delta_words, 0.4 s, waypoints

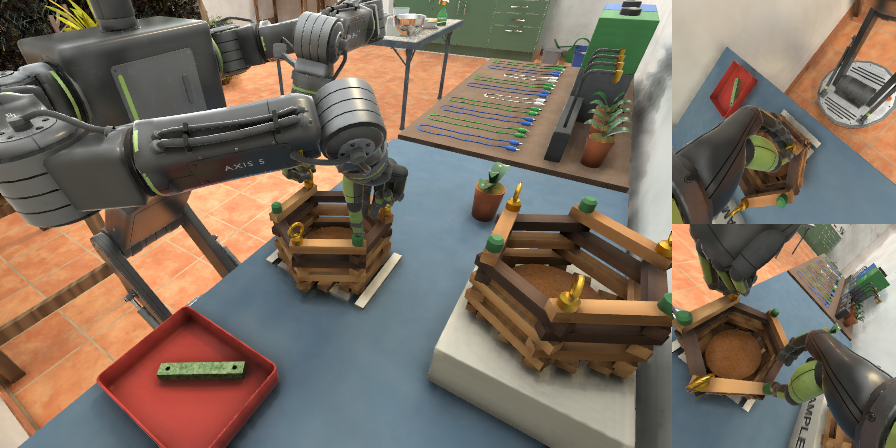R 34 334 437, -1 100 -1, 40 1 92, 34, tips 15 23 125, 24 71 126, 7 72 126, -10 40 66, -21 39 60. L -65 329 582, 25 94 22, 72 -34 61, 1, tips 14 -38 124, 24 -55 125, 7 -55 125, -10 -43 56, -22 -42 51. Base. Camera 482, -2 62 78, 100 3 0

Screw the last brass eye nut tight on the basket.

R down 8 tipaway 1 close 2t499502500i500500500m500500500r500500500l500500500 L away 1 cw 23 close 1t500499500i500500499m500500500r500500500l501500500 B500500500
